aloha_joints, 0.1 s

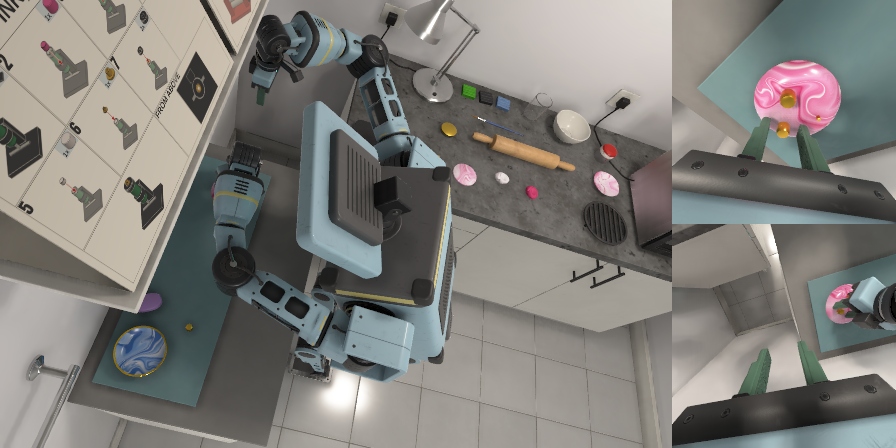R joints 146 55 -93 94 -73 108 -139, 499 -337 255, 0 0 -100, 0 100 0, 38. L joints 115 -9 -87 72 -104 80 -144, 513 -163 49, 18 -19 -97, 71 71 0, 38. Torso joints 381. Camera 313 527 1250, -10 -48 -87, -94 -25 24
[2.000, -0.149, -1.512, 1.252, -1.814, 1.396, -2.522, 0.34, 2.548, 0.954, -1.620, 1.636, -1.271, 1.884, -2.420, 0.35, 0.381]

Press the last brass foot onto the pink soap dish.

[2.021, -0.153, -1.497, 1.249, -1.797, 1.413, -2.525, 0.34, 2.548, 0.954, -1.620, 1.636, -1.271, 1.884, -2.420, 0.35, 0.381]
